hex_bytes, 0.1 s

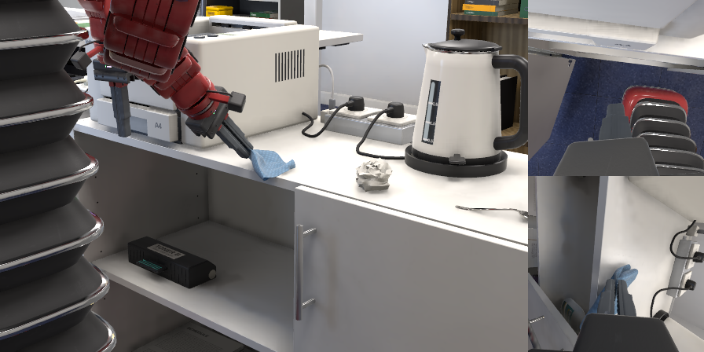R -36 344 1280, 47 70 54, 45 -72 53, 3. L -268 332 1378, 4 100 8, 86 0 -51, 0. Camera 1180, 0 29 96, 100 0 0

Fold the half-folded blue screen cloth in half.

8087D280E7C97F97F3DC1800800800800800800FFF
